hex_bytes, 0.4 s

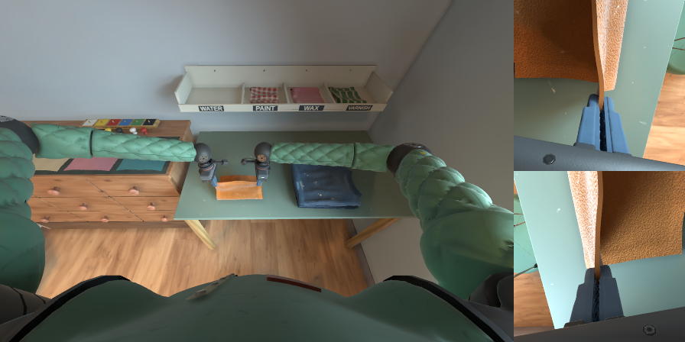R 10 743 494, -10 99 -10, -10 9 99, 3. L -216 742 488, 10 99 -10, -9 -9 -99, 3. Base. Head 0 52. Camera 1619, 0 79 61, 100 0 0

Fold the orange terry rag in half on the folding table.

7B6A18891A5C83C83DFFF7B35DE89D59B8357C1FFF800800800800800
